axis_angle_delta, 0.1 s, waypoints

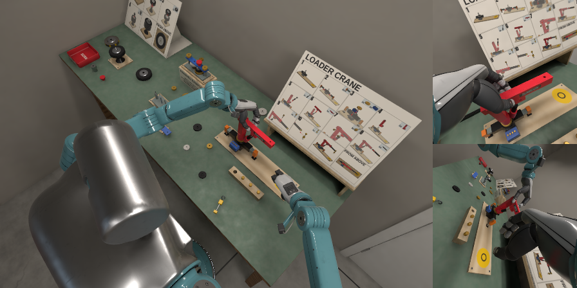R 491 -157 161, 31 20 -93, 31 90 30, 34, tips 15 22 124, 24 71 125, 6 71 125. L 581 75 202, -3 -40 -92, -100 1 2, 15, tips 15 -31 124, 24 -61 125, 7 -61 125. Base. Camera 78 -275 1043, 35 39 -85, 74 -68 0

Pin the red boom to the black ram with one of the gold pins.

right position: -1.8 8.4 -4.0; rotation: -0.43 0.81 -0.40 14.9; gripper: 2.3; thumb: 0.1 1.1 -0.2; index: -0.1 -0.6 -0.1; middle: 0.0 -0.7 -0.2
left position: 0.0 0.0 -0.1; rotation: -0.79 0.60 -0.14 0.1; gripper: 0.0; thumb: 0.1 -1.3 -0.4; index: -0.1 0.6 -0.2; middle: -0.1 0.7 -0.3
base: 0.0 0.0 0.0
